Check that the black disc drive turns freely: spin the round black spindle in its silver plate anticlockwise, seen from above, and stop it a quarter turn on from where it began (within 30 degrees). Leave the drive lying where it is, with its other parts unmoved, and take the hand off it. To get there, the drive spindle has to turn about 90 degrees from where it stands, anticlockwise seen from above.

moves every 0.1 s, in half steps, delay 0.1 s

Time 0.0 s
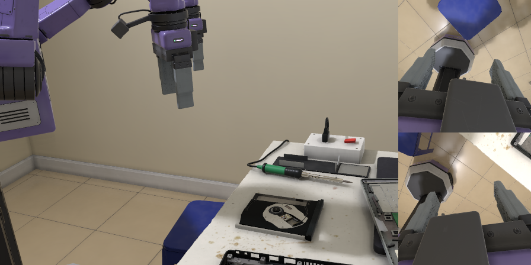C521 R484563456501600500534500406094e413481494 L488573566500600500534500406094e419518613

hold
R510504499e514504503
R527512497500500500493e535510511
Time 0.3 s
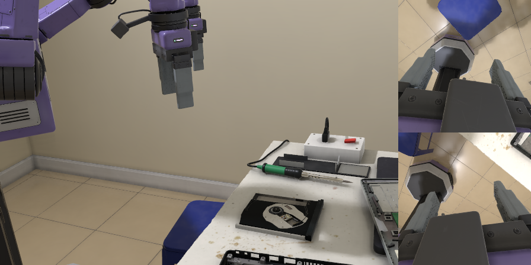C521 R484563456501600500534500406094e413481494 L488573566500600500534500406094e419518613

R551526494e567524520
R574540489500500500494e590534515
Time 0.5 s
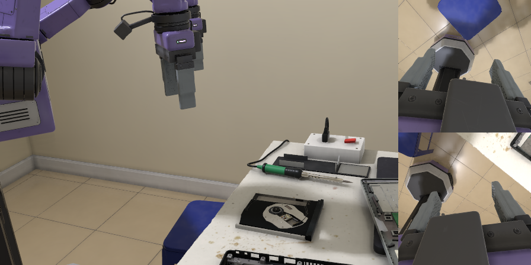C521 R486564456501600501534500406087e415482494 L488573566500600500534500406094e419518613

R595554485e603542497
R610566483500500500494e610550477
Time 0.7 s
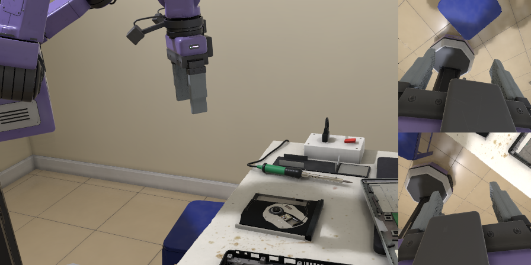C521 R492567455500600501534501406081e422484496 L488573566500600500534500406094e419518613

R614576482
R613584480499500499494
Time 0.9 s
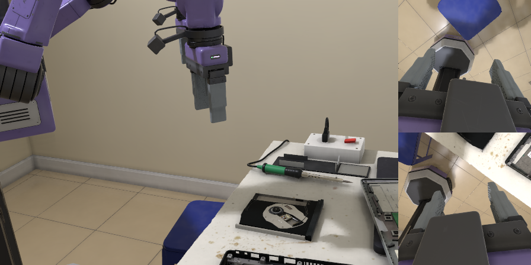C521 R504574453499600501534501406075e435490493 L488573566500600500534500406094e419518613

R607594483
R597602484500500497495
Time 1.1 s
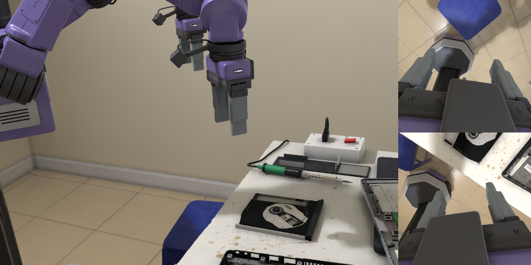C521 R510580452499600501534501406069e440493491 L488573566500600500534500406094e419518613

R585614486
R573624487500500497495
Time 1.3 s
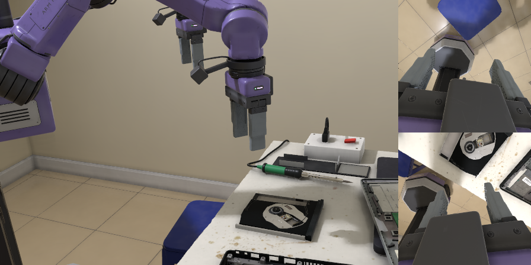C521 R518588451499600501534501406064e448499488 L488573566500600500534500406094e419518613

R556628489e566586480
R539624492e556580487
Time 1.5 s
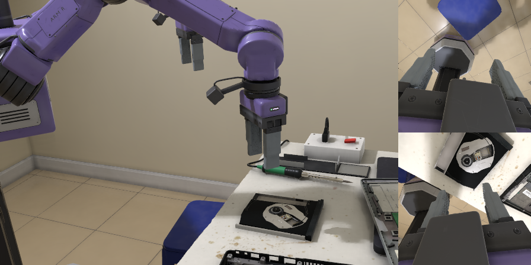C521 R524598450499600501534501406059e454506485 L488573566500600500534500406094e419518613

R524608494e541568492
R513588496
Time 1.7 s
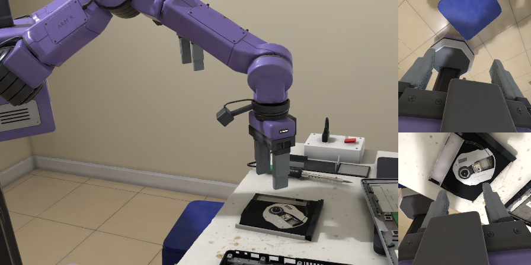C521 R527608449499600501534501406059e459513483 L488573566500600500534500406094e419518613

R507560499
R503534500500500497503
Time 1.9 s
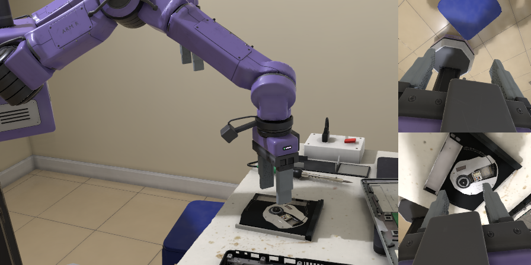C521 R528615449500600501534501406059e462518483 L488573566500600500534500406094e419518613

hold
R500502500499500499494
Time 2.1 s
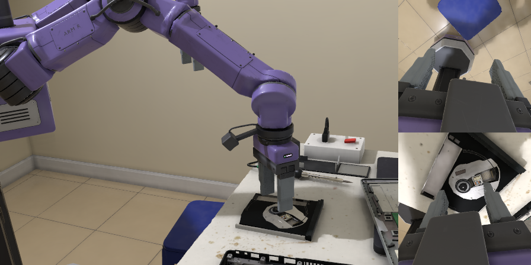C521 R528618449500600501534500406062e463520482 L488573566500600501534500406094e419518613

hold
hold
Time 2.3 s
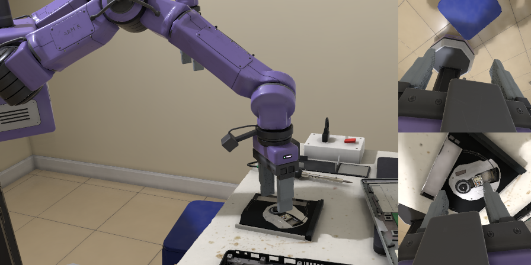C521 R528618449501600500535500406056e463520482 L488573566500600500534500406094e419518613

hold
hold
R499500501500500500485
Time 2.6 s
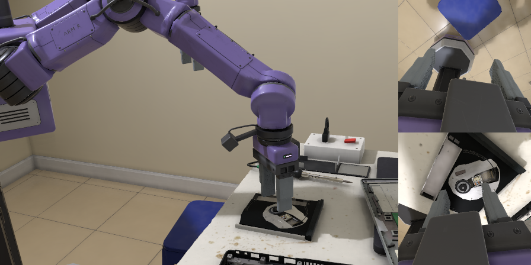C521 R528618449501600500534500406056e463520483 L488573566500600501534500406094e419518613

R500504503
R498508504501500501484
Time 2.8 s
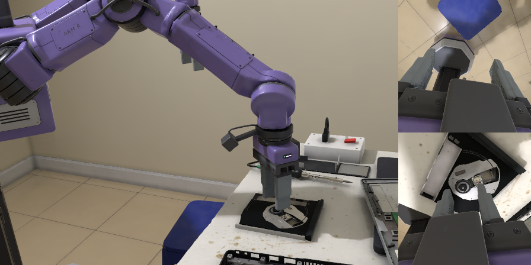C521 R528618449501600500534500406041e463520483 L488573566500600501534500406094e419518613

R498512504
R498514504
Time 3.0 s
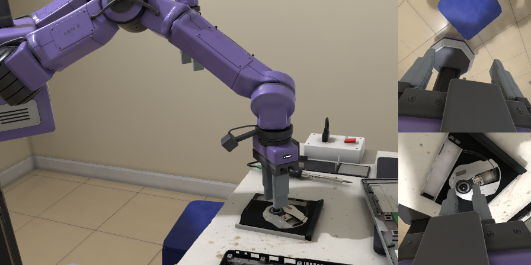C521 R528618449501600500534500406025e463521483 L488573566500600500534500406094e419518613

R500514503501502499500
R499514501
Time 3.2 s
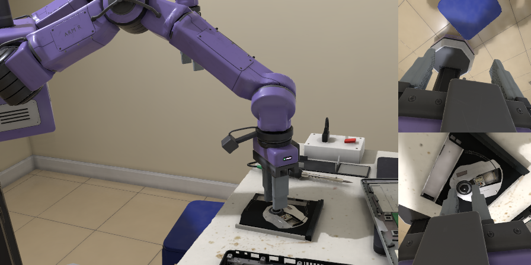C521 R528619450500600501534500406025e464521483 L488573566500600501534500406094e419518613

R499514501
R499514501
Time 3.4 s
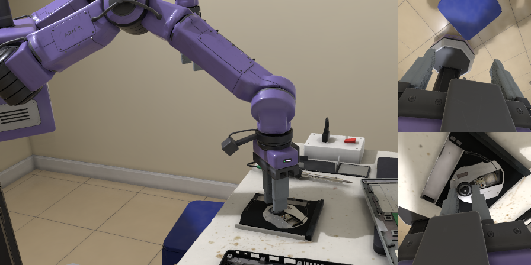C521 R528621450501600501534501406025e464522482 L488573566500600500534500406094e419518613

R500512500
R501508501
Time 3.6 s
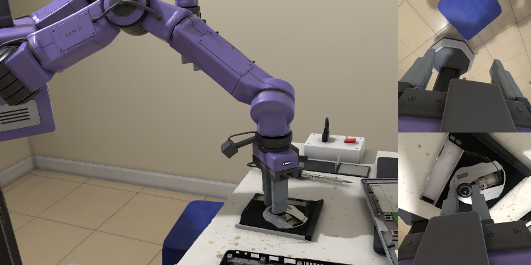C521 R528622450501600501534501406025e464522482 L488573566500600500534500406094e419518613

R501508501
R501506501
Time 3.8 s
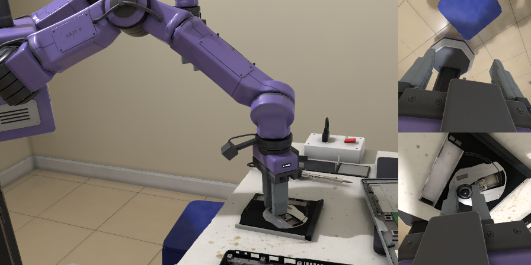C521 R528623450501600501534501406025e464523482 L488573566500600500534500406094e419518613

R500500500
hold
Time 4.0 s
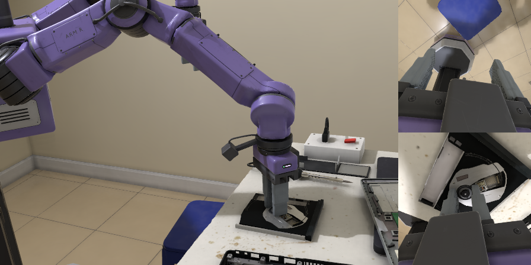C521 R528623450501600501534501406025e465523482 L488573566500600500534500406094e419518613

hold
hold
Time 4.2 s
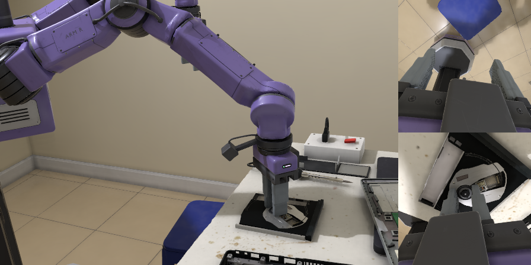C521 R528623450501600501534501406025e464523482 L488573566500600500534500406094e419518613

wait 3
R501498501
R501498499500500500497
hold
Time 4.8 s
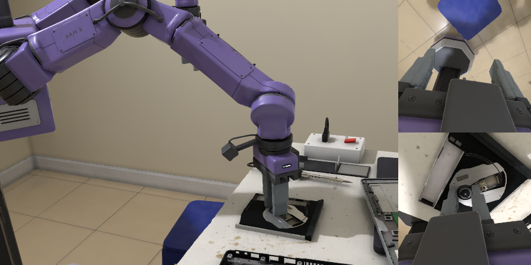C521 R528623450501600501534501406025e464523482 L488573566500600500534500406094e419518613

R501500499500500500497
hold
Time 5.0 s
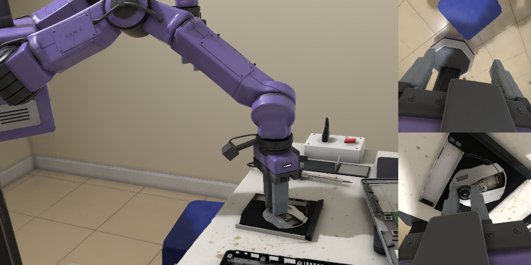C521 R528623450501600501534501406018e465523482 L488573566500600500534500406094e419518613

R500500500500500500497
hold
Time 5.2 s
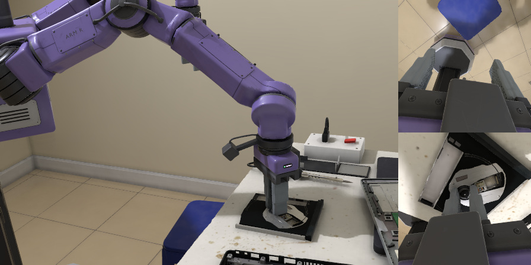C521 R528623450501600501534501406018e465523482 L488573566500600500534500406094e419518613

R500500500500500500497
hold
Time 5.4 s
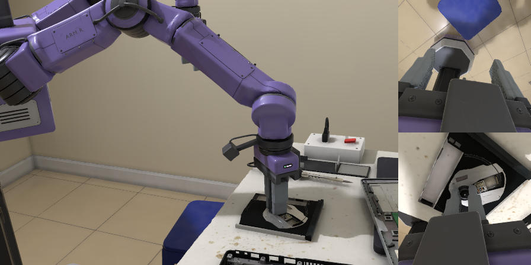C521 R528623450501600501534501406015e465523482 L488573566500600501534500406094e419518613

R500498500500496500497
R500498500500478500500
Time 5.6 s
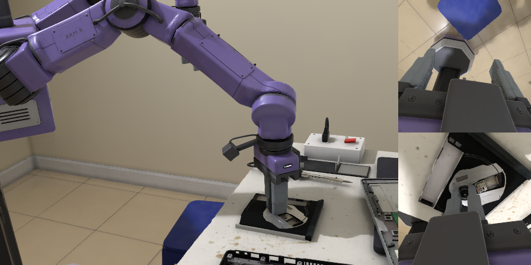C521 R528623450501600501534501406014e465523482 L488573566500600500534500406094e419518613

R500498500500454500500
R500498500500422500500
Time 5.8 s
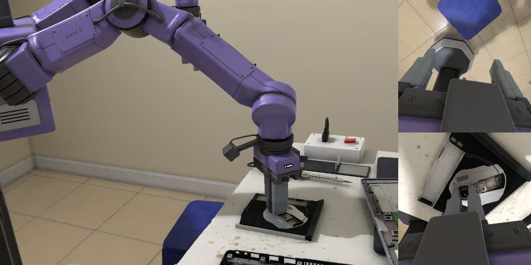C521 R529623450500600501539501408014e465523482 L488573566500600500534500406094e419518613

R500498500500396500500
R500498500500374500500e494490473
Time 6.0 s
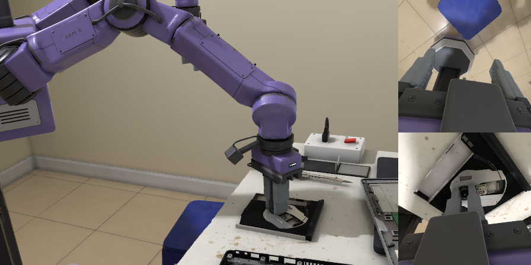C521 R529623450500600501558501419014e464523480 L488573566500600500534500406094e419518613

R499498501500364500500e494492473
R499498501500360500500e493492471
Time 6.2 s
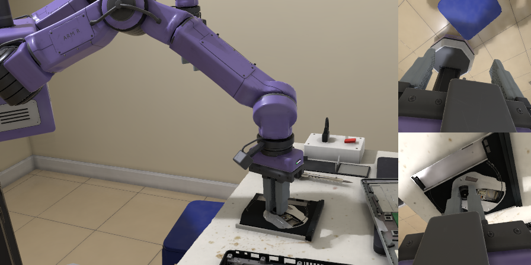C521 R529623450500600501583501444014e464522478 L488573566500600501534500406094e419518613

R499500501500364500500e491492467
R500500500500380500500e493494469
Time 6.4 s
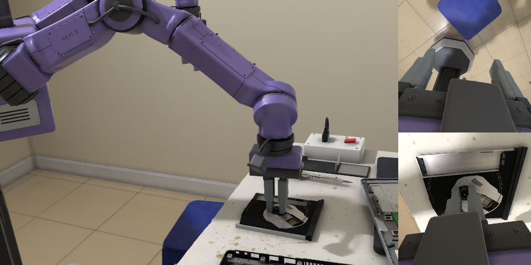C521 R528623450499600501598501480014e463521476 L488573566500600500534500406094e419518613

R500500500500402500500e493494474
R500500500500438500500e496496484
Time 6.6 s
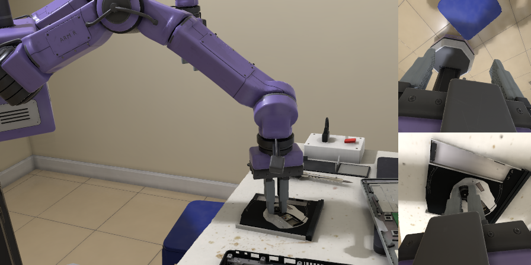C521 R528623450499600501598501520014e463521472 L488573566500600500534500406094e419518613

R500500500500468500500e498498491
Re497498497
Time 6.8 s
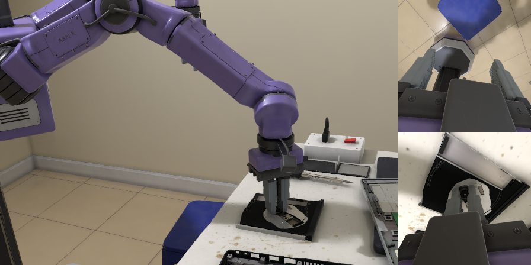C521 R528623450499600500595501531014e462520471 L488573566500600501534500406094e419518613

hold
hold
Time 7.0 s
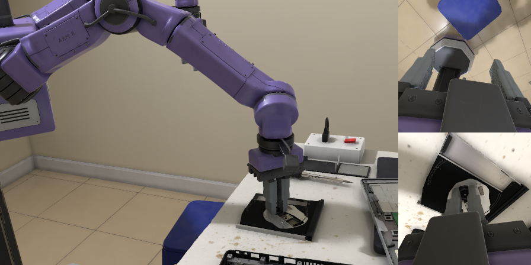C521 R528623450499600500594501534014e462520471 L488573566500600500534500406094e419518613

hold
R500500500501500499508
hold
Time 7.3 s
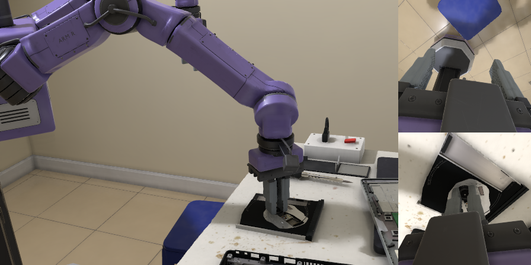C521 R528623450499600500594501534014e462520471 L488573566500600500534500406094e419518613

hold
hold
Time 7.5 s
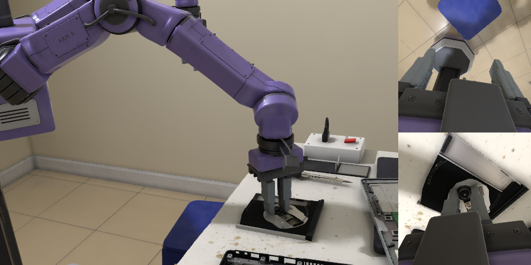C521 R528623450499600501594501534022e462520470 L488573566500600500534500406094e419518613

R500492500500500500506
R500480500
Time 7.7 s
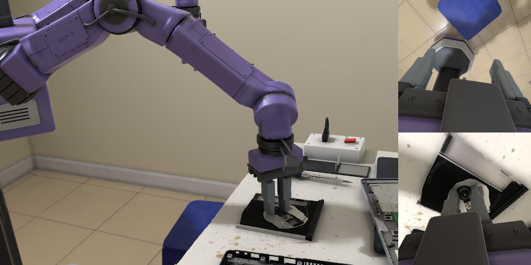C521 R528623450499600501594500534022e462520470 L488573566500600501534500406094e419518613

R499456501500500500524
R497428500
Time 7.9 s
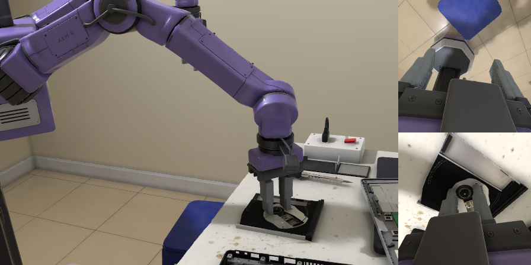C521 R528622450499600501594500534028e462520470 L488573566500600501534500406094e419518613

R497402500500500500523
R500386500
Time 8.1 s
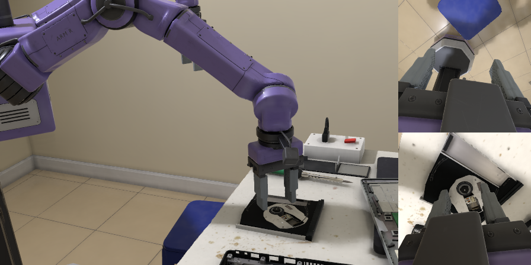C521 R528616450499600501594500534066e459515470 L488573566500600501534500406094e419518613

R499390501499500501518e470454512
R500408500
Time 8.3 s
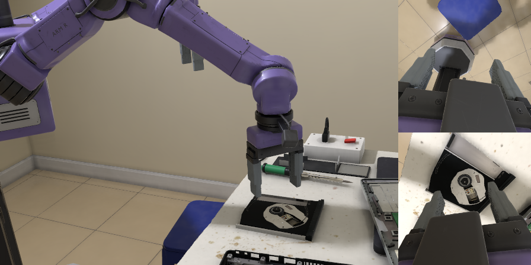C521 R528609450500600501594500534075e458512470 L488573566500600501534500406094e419518613

R497434500
hold
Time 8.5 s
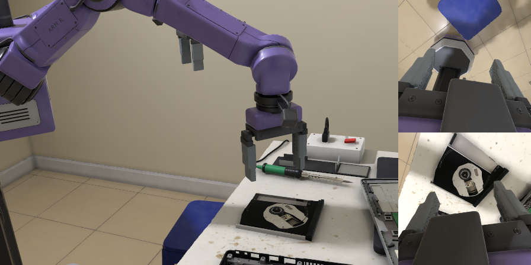C521 R528600450499600501594500534093e455509471 L488573566500600501534500406094e419518613

R499484499
hold
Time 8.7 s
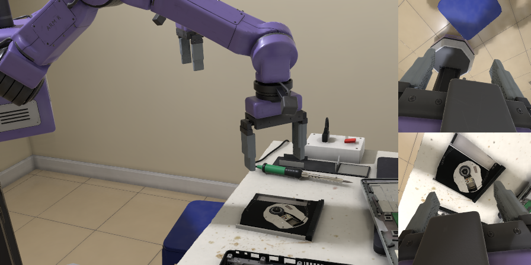C521 R528596450499600500594501534093e454507472 L488573566500600500534500406094e419518613

hold
hold
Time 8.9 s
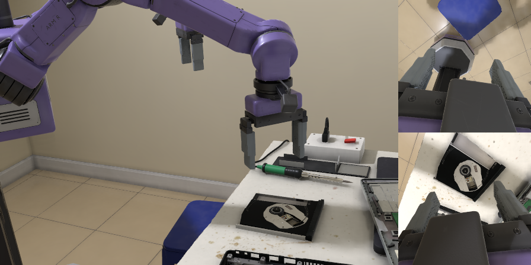C521 R528596450499600500594501534093e454507472 L488573566500600501534500406094e419518613

hold
hold
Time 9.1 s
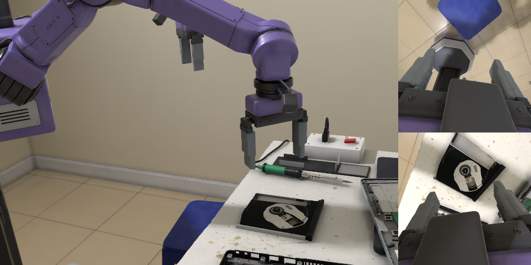C521 R528596450499600500594501534093e454507472 L488573566500600500534500406094e419518613

hold
hold
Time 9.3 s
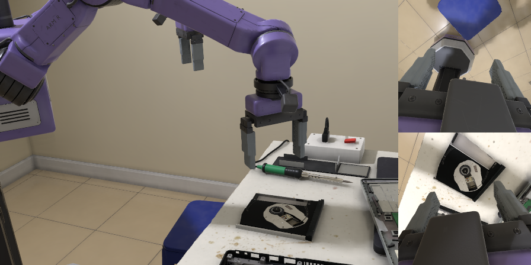C521 R528596450499600500594501534093e454507472 L488573566500600501534500406094e419518613

hold
hold
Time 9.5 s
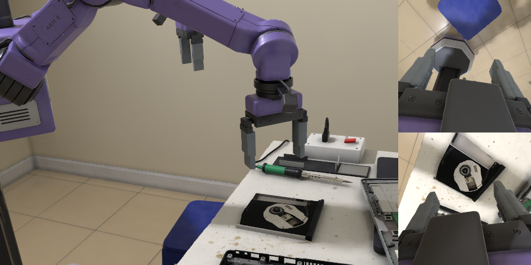C521 R528596450499600500594501534093e454507472 L488573566500600501534500406094e419518613

hold
